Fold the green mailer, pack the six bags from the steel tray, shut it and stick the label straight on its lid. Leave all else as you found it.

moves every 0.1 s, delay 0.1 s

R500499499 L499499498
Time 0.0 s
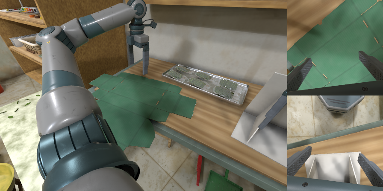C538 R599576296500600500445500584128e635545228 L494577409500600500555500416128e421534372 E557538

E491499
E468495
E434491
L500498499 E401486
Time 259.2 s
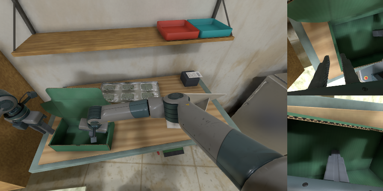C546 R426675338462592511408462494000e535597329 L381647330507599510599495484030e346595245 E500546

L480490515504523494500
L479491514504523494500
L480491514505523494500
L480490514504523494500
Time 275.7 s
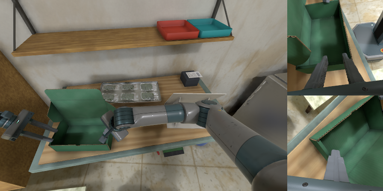C546 R453654331452585523437449559000e568606328 L388653327565576502503501400040e344592241 E500546

hold
hold
hold
hold
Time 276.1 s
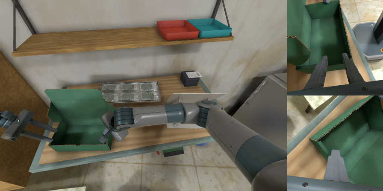C546 R453654331452585523437449559000e568607328 L388653327565576502503501400040e344592241 E500546

R502503500
R503499500499500499514
R507495501498502500507
R514494500496504500500
R522483503493508503508
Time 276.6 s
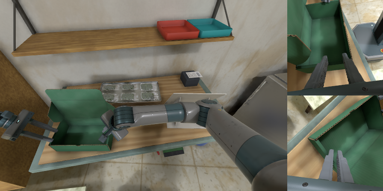C546 R454653331453585522438450560004e570606328 L388653326565576502503501400040e344592241 E500546

R530475505490511504514
R534475508487513505500
R535479512485515505505
R534485515484516504500
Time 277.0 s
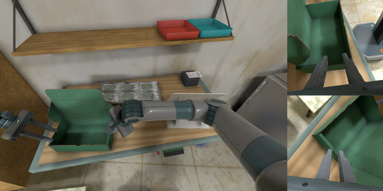C546 R463646333451585518448455573023e580604328 L388653326565576502503501400040e344592240 E500546

R532489517483516504505
R531491519483516504500
R528491521483516505504
R522491526483516504500
